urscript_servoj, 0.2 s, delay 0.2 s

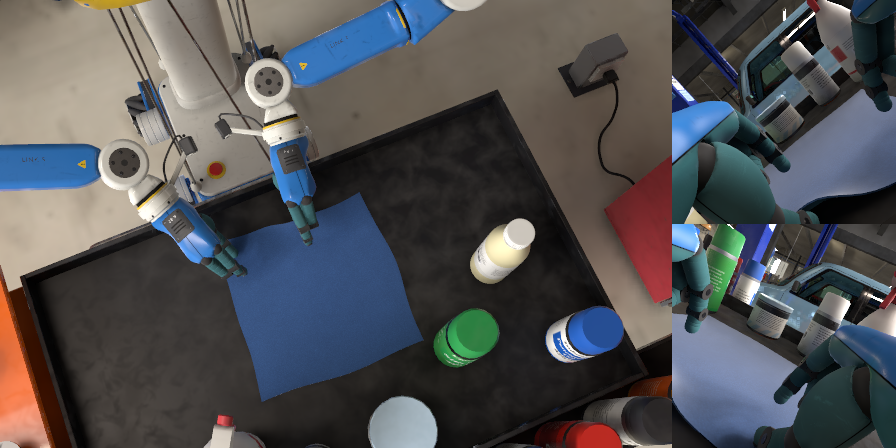R joints 37 56 -78 120 -25 -50 113, 512 -78 931, 39 38 -84, 89 7 45, 14, tips 15 26 124, 15 67 125, 6 43 75. L joints 38 39 -80 119 -27 -82 96, 503 36 941, 53 -7 -85, -85 2 -53, 27, tips 15 -18 125, 15 -76 125, 6 -43 74. Torso joints 723. Base. Camera 800 -41 2013, -25 11 -96, 39 92 1
servoj([0.6411, 0.9814, -1.3552, 2.0860, -0.4428, -0.8743, 1.9706]) # right
rq_move(218) # right
set_thumb([0.015, 0.026, 0.124]) # right
set_index([0.015, 0.067, 0.125]) # right
set_middle([0.006, 0.043, 0.075]) # right
servoj([0.6664, 0.6838, -1.3939, 2.0781, -0.4639, -1.4272, 1.6805]) # left
rq_move(184) # left
set_thumb([0.015, -0.018, 0.125]) # left
set_index([0.015, -0.076, 0.125]) # left
set_middle([0.006, -0.043, 0.074]) # left
set_torso([0.723])
set_base([0.000, 0.000, 0.0000])

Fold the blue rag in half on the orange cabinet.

servoj([0.6388, 0.9791, -1.3566, 2.0820, -0.4453, -0.8736, 1.9717]) # right
rq_move(202) # right
set_thumb([0.013, 0.020, 0.124]) # right
set_index([0.015, 0.067, 0.126]) # right
servoj([0.6439, 0.8063, -1.3898, 2.1309, -0.4714, -1.3665, 1.7183]) # left
rq_move(205) # left
set_thumb([0.015, -0.021, 0.124]) # left
set_index([0.015, -0.072, 0.125]) # left
set_middle([0.006, -0.043, 0.075]) # left
set_base([0.000, 0.000, -0.0001])
